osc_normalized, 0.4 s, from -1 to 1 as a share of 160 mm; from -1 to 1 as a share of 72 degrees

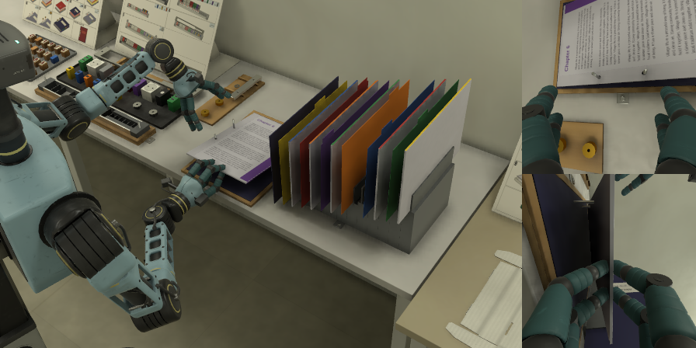R 527 82 59, 97 23 8, -7 -2 100, 0, tips 19 -6 130, 19 7 131, -19 7 131, -19 -6 130. L 635 260 95, 32 -44 -84, -94 -23 -24, 112, tips 19 66 131, 19 -66 131, -19 -66 131, -19 66 131. Base. Camera -123 -1065 1211, 42 61 -67, 79 -62 -7

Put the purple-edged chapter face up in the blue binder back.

[0.006, -0.004, -0.030, -0.042, 0.181, 0.002, 1.00, 0.000, -0.135, 0.064, 0.000, 0.255, 0.218, 0.000, 0.264, 0.234, 0.000, -0.218, 0.143, 0.000, 0.000, 0.000, 0.000, 0.000, 0.000, -1.00, 0.000, 0.000, 0.000, 0.000, 0.000, 0.000, 0.000, 0.000, 0.000, 0.000, 0.000, 0.000, 0.000, 0.000, 0.000]
